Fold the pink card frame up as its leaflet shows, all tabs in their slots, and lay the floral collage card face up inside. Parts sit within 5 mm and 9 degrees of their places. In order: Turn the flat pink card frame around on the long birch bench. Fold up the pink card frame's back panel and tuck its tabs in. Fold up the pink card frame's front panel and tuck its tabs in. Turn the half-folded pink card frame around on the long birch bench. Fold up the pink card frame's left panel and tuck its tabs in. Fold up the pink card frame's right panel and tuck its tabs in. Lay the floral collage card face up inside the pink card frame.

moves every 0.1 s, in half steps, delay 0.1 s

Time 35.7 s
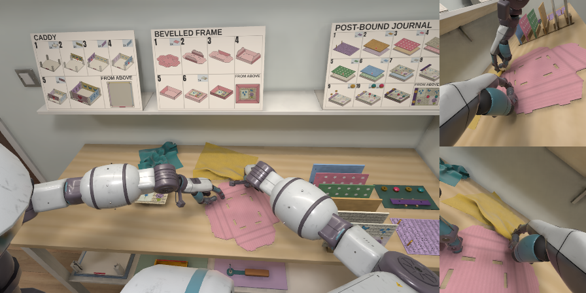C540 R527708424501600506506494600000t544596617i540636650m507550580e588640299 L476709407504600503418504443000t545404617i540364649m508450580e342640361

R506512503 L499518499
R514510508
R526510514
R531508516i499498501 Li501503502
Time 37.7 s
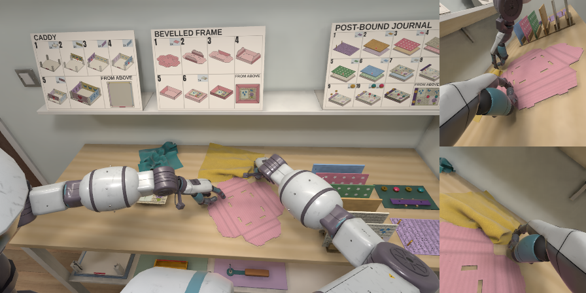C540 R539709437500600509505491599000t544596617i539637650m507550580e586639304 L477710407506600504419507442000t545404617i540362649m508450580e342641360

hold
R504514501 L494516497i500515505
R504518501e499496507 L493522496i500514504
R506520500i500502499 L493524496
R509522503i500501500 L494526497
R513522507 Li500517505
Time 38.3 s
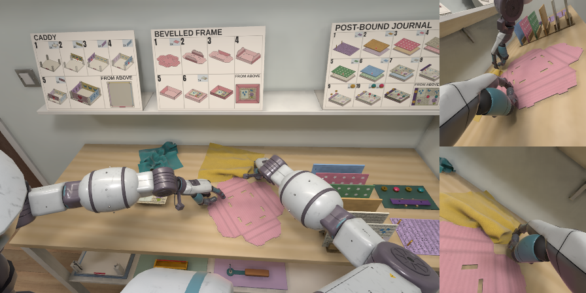C540 R539710437500600510505490599000t544596617i540638648m507550580e586639303 L476710406506600504419508442000t545404617i540360648m508450580e341642360

R517520511i499499501 Li500518506
R521520512 Li499519506
R524520515i496499500 Li499520506
R524520515 Li499521506
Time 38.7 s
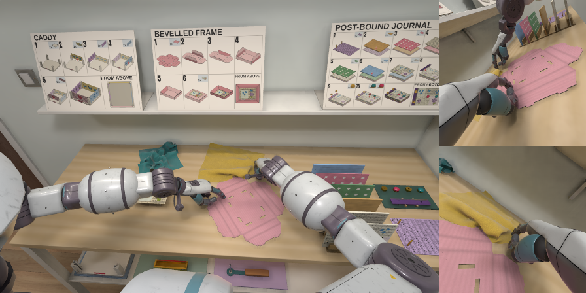C540 R541710438499599511504489599000t544596617i544637649m507550580e586638304 L476710406507600504419508442000t545404617i540360648m508450580e341642359

R526520517
R527520515i493501500 Li499522506
R530520515i492502501 Li499522507
R524518512i492499502 Li499523507
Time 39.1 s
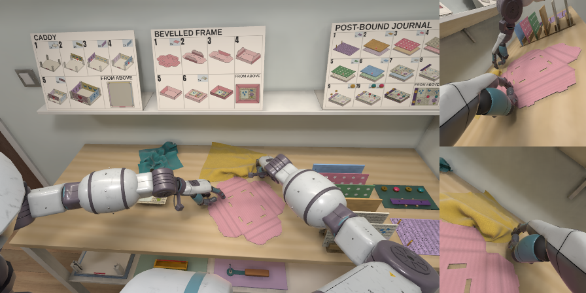C540 R544710441499599511503489599000t544596617i543637648m507550580e586638305 L476710407507600504419509442000t545404617i540361648m508450580e341642359

R526520514i491499502
Li499523506
R514518505
Ri494498500 Li499523506
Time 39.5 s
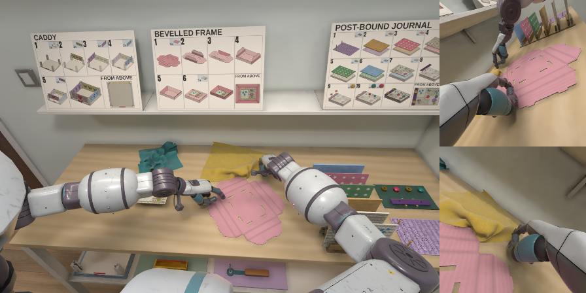C540 R546710442499599511503489599000t544596617i541637650m507550580e586637306 L476710407507600505419509442000t545404617i540362649m508450580e341642359

Li499524506
L493524496
L490524493
L486524489i498524506
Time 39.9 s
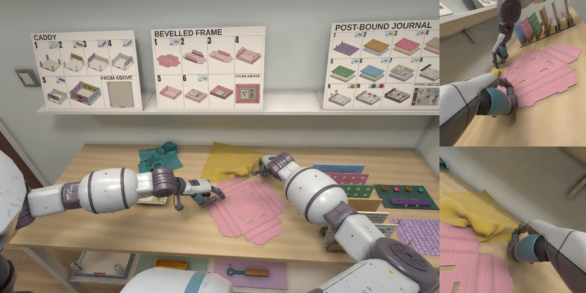C540 R546710442499599511503489599000t544596617i541637649m507550580e586637306 L476710407508600505419509442000t545404617i541363649m508450580e341642359

L481524485
Ri493497502 L478524482
L480524481
L480524481
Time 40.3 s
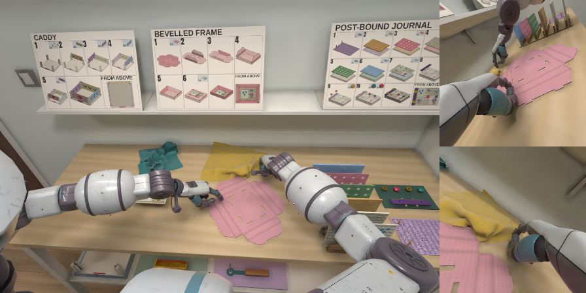C540 R547710442499599511503489599000t544596617i540637649m507550580e586637306 L474710404508600505419509442000t545404617i541363649m508450580e338642357

Ri494496502 L480524481
R511520503 L480526483
L480524483
L480526481
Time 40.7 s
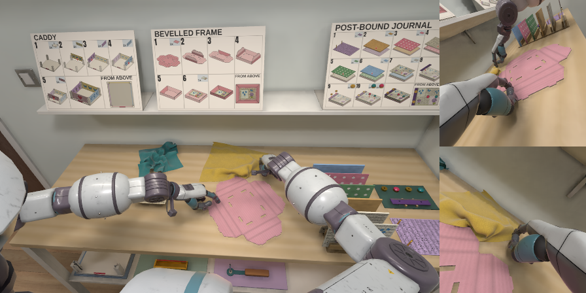C540 R547710442499599511503489599000t544596617i540637650m507550580e586637306 L471710401508600505419509442000t545404617i540364650m508450580e335642356

L480526481e496488504
L480526483e497488506
L486524489e502492507
hold
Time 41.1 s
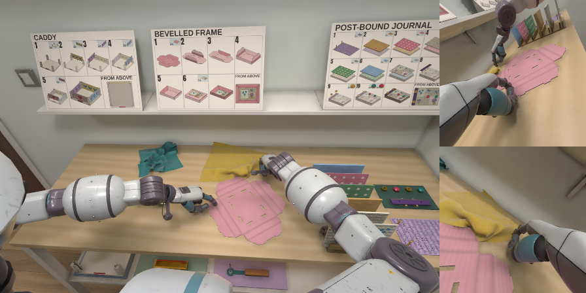C540 R547710443499599511503489599000t544596617i540636650m507550580e586637306 L468710398508600505419509442000t545404617i540365650m508450580e332641354

hold
Ri494496501
L494526497
R514520505 Li498522505
R516520510
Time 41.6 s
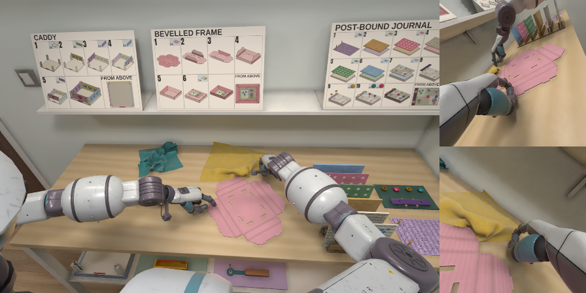C540 R547710443499599511503489599000t544596617i540636649m507550580e585637306 L468710398508600505419509442000t545404617i540365650m508450580e331642354

R519520512 Li498521505
R520522517
R523522519i495499501
R524524521
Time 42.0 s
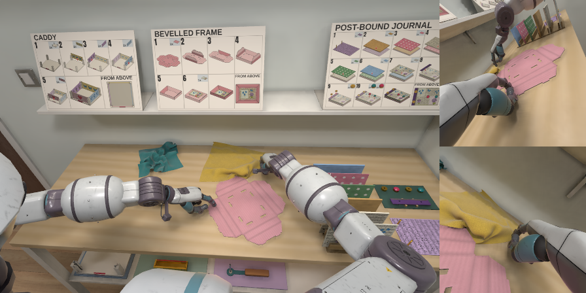C540 R548709445499599511503489599000t544596617i540631651m507550580e585637308 L468710397508600505419509442000t545404617i539364650m508450580e331642354

R524524521 Li499521506
R519524521i497502500
R516522518 L494526497i500520505
R516520518i499498501 Li500519505
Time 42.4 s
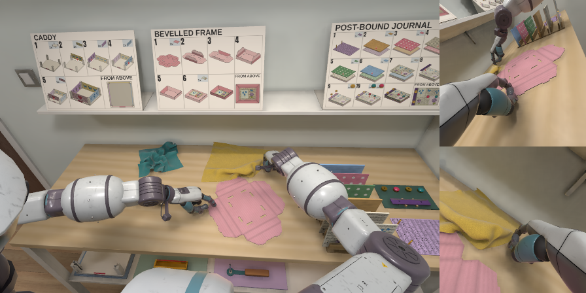C540 R552710449499599511505489599000t544596617i537639649m507550580e583637310 L468710398508600505419509442000t545404617i540365650m508450580e331641354

R514520520i500496501
R514520520i500494502 L496526499493502513500
R512520517i501494502 Li499519504
R512520514i501494502 Li499518504
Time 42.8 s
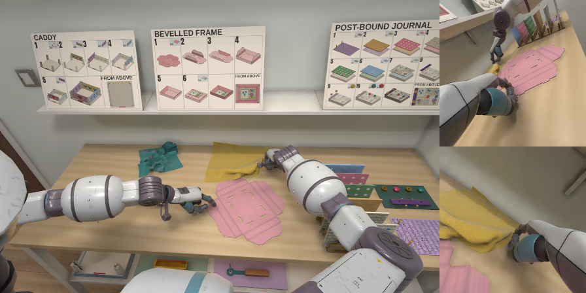C540 R554710452500599511505489599000t544596617i538639648m507550580e582637312 L468710398508600504419509442000t545404617i540365650m508450580e331641354

R507520510
Ri500495502
Ri499495502 Li500517505
hold
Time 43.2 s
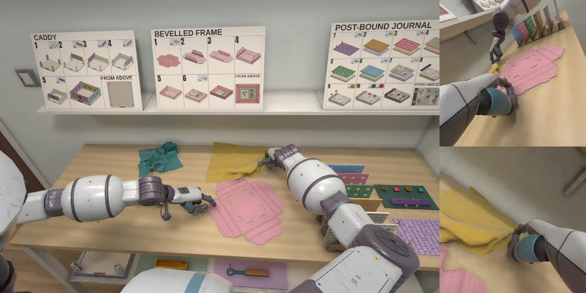C540 R555710454500599511505489599000t544596617i540636649m507550580e581637314 L468710398508600504419509442000t545404617i540365650m508450580e331641354

hold
R503504503i499496502
R501486501e506480511 Li499517504
R498468493
R491458478i500499501 Li499516504
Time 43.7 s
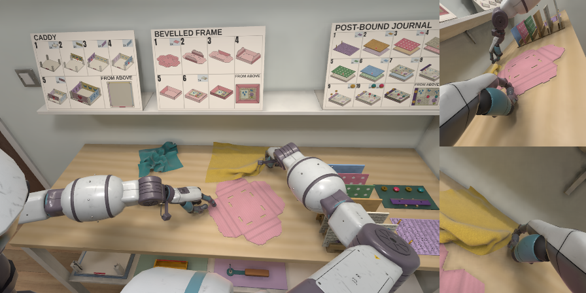C540 R555708453500600509505492599000t544596617i539633651m507550580e583634314 L468710398508600504419509442000t545404617i540366650m508450580e331642354

R468464447i501503499 L494526494i499515504
R449480423
R442504419 Li499514504
R445522433
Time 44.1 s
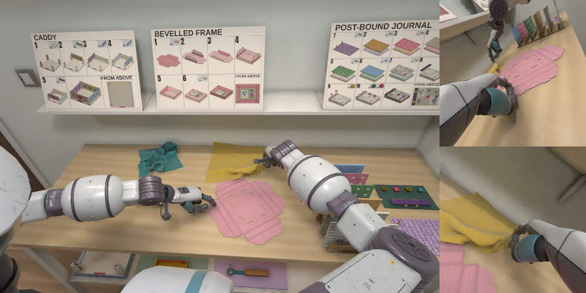C540 R549701444501600507506493600000t544596617i540635650m507550580e587633307 L468710398508600504419509443000t545404617i540366650m508450580e331641354

R460540458
R478546482e496512493 Li500514504
R490540499
R493528504
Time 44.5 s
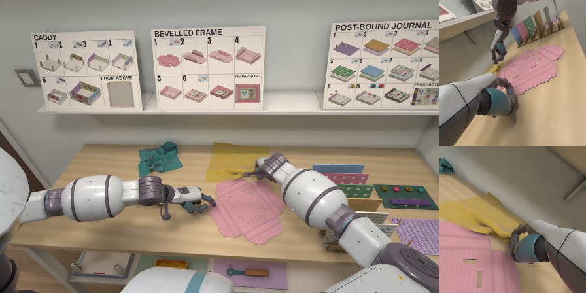C540 R540708434501600507506493600000t544596617i540636650m507550580e588636302 L468710398508600504419509443000t545404617i540365650m508450580e331641354

R487516507 Li499513504
R482512510
R469510520
R458510526
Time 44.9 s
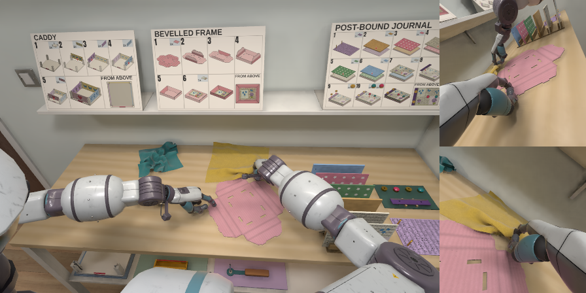C540 R538709435500600508506492600000t544596617i540637649m507550580e586638305 L468710397508600504419509443000t545404617i540364650m508450580e331641354

R450510529 Li500513504
R447508529
R444508529i501498501
R441508526
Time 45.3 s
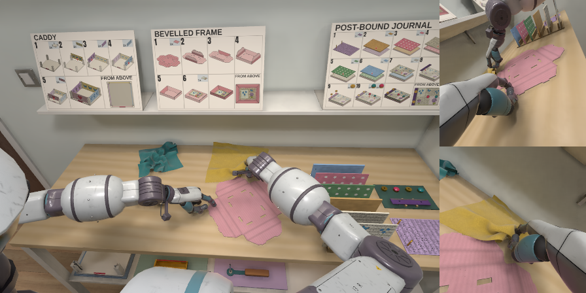C540 R527709441500600508506492600000t544596617i540637649m507550580e579642311 L468710398508600504419509443000t545404617i540364650m508450580e331641354

R438508524i501497501e464512537 Li500513504
R437508519e465510536
R437508517i501496501e465510533
R437508514
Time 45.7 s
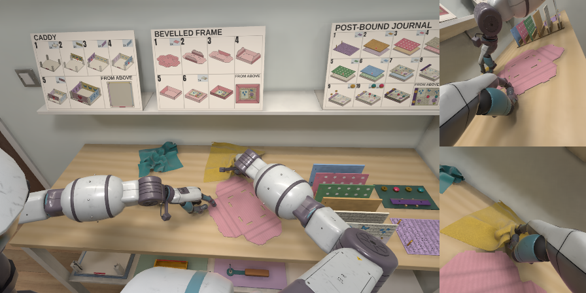C540 R517709445500600508506492600000t544596617i540637649m507550580e574644317 L468710398508600504419509443000t545404617i540364650m508450580e331641354

R435508512
R437508511
R439508511
R449508509i501498501
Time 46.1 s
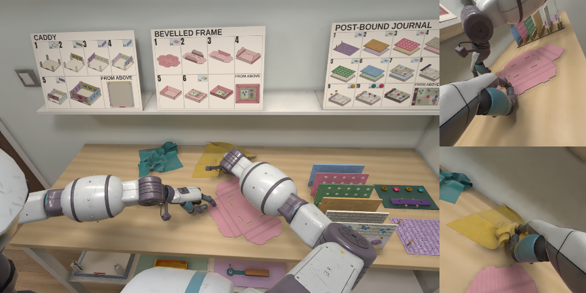C540 R504709447500600508506492600000t544596617i540636649m507550580e566647322 L468710398508600504419509443000t545404617i540364650m508450580e331641354

R459508508
R470506508e483500517
R483494506 Li500512504
R494480503
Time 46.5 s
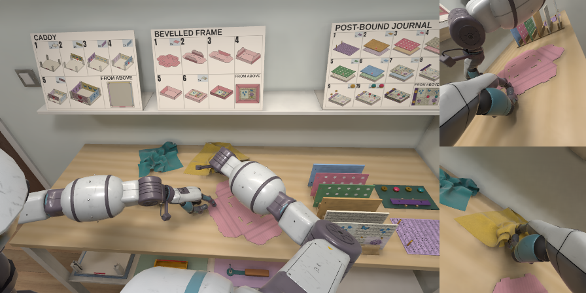C540 R495709449500600508506492600000t544596617i540636650m507550580e561649326 L468710398508600504419509443000t545404617i540364650m508450580e331641354

R506462500
R513450496i499501500
R520444491i499502499
R522448488e530472492
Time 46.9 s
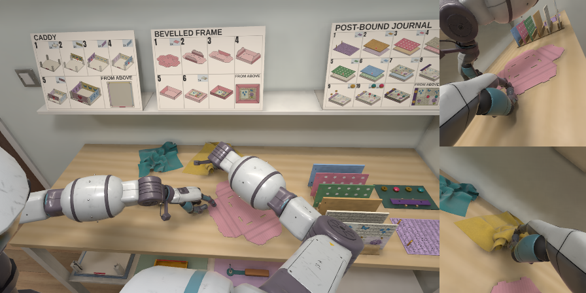C540 R495702448500600507506493600000t544596617i541634650m507550580e563646326 L467710398508600504419509443000t545404617i540364650m508450580e331641354

R515468493
R507490498
hold
hold
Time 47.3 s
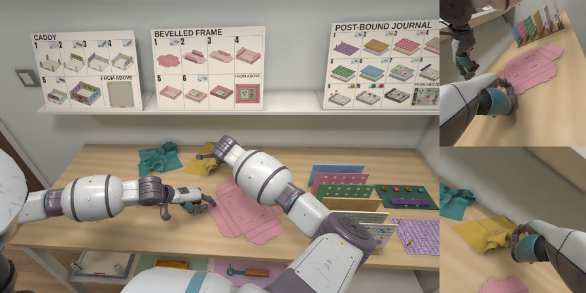C540 R498694446500600507506493600000t544596617i540636649m507550580e567643325 L468710398508600504419509443000t545404617i540364650m508450580e331641354

hold
Li500512503
hold
R501504504
hold
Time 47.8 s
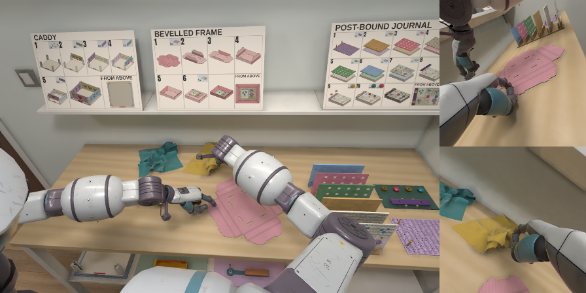C540 R498694447500600507506493600000t544596617i540636649m507550580e567643326 L468710398508600504419509443000t545404617i540364649m508450580e331641354

R501504501
Li500512504
R501504501
R514500483500502500500 L497518497
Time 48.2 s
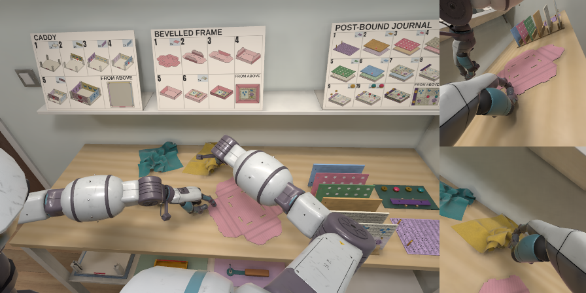C540 R498695447500600507506493600000t544596617i540636649m507550580e567643325 L467710398508600504419509443000t545404617i540364649m508450580e331641354

R537494450503504500500 L497504497
R558490423503508500500 L501490499
R564486411503508500500e569484422 L510476504
R562488410503508500500e568478421 L510476510499500507500i499507502
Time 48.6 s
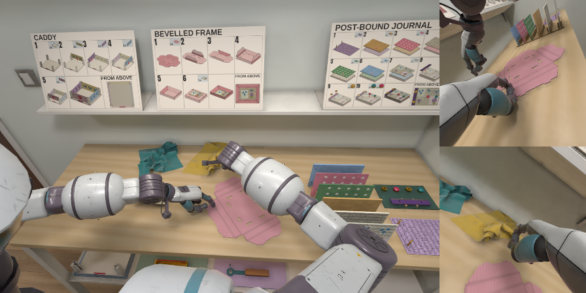C540 R507693436501600509510491599000t544596617i540636649m507550580e575643317 L468708398505600503418506443000t545404617i541371652m508450580e331640355

R562494413501508499500e565476418 L504484515i500497500
R564504414500510500500e558478417 L496500513500498500500i500491497
R564508414500510500500e557474416 L496500516501498499500i500490497
R565510413501508499500e554468413 L496502513503496497500i500493497
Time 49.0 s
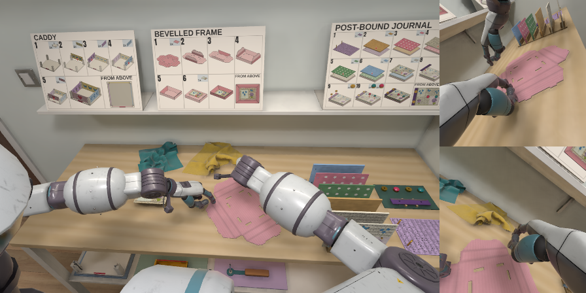C540 R521692416502599511517489598000t544596617i540636649m507550580e591637296 L468705401504600503419505442000t545404617i540368651m508450580e333638357

R565512413501508499500e551462413 L499502513503496497500
R566512414503508500500 L497502514503498497500
R566514414501508501500 L497504514503498497500
R565514415500510500500 L496504513501498496500
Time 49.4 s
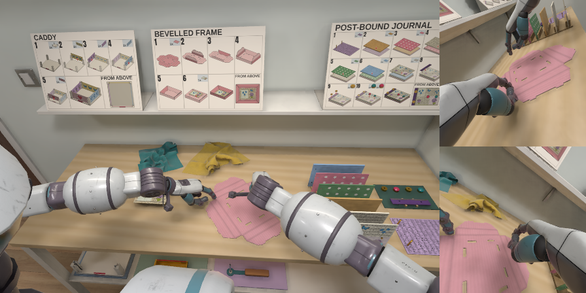C540 R533693400503599514521486597000t544596617i540636649m507550580e599630282 L468705404506600505420508441000t545404617i540364649m508450580e332639357

R565512415501510499500 L496502513501496496500
R564516414501508499500 L496502513503496497500
R561524414501508499500 L497502511503498497500
R551540419501508499500 L499504513503498497500
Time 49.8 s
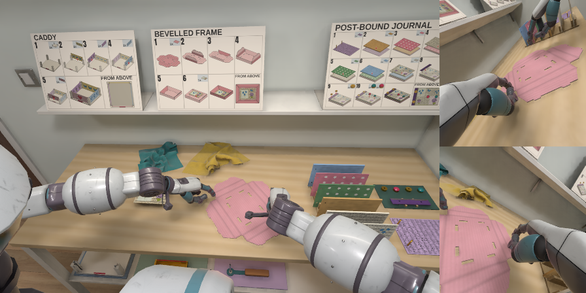C540 R548696380505599515528484595000t544596617i540636649m507550580e608615261 L467705407509599507422511439000t545404617i540364649m508450580e331640355

R537562424503510500500 L497508511503498497500
R522562443e504486476 L497510509503498497500
R509536473
hold
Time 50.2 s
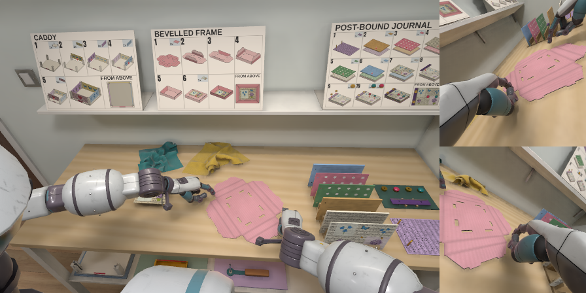C540 R553706369505598517532482593000t544596617i540636649m507550580e609610254 L467707408511599509423514438000t545404617i540364649m508450580e331641355

hold
hold
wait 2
R500500497
L501502499
